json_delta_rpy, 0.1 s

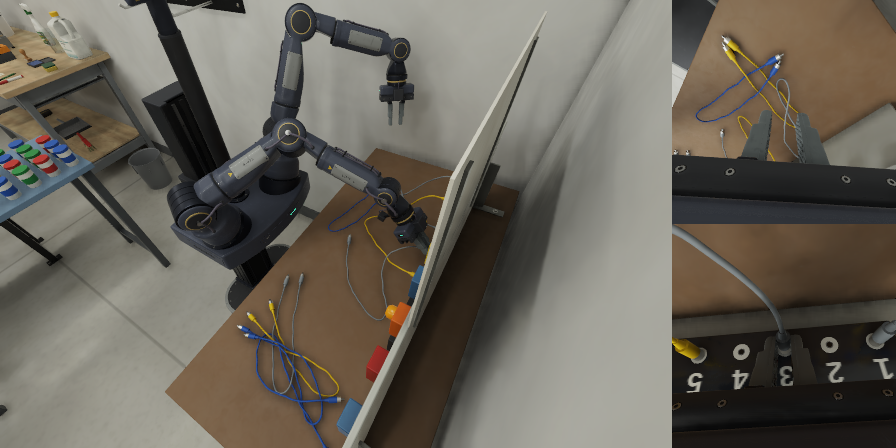R 659 119 885, 65 0 -76, 1 100 0, 13. L 379 465 1057, 16 -24 -96, 83 56 0, 25. Base. Camera 753 -469 1652, -39 53 -76, 85 53 -6

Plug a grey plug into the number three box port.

{"right": {"grip": 0.00}}
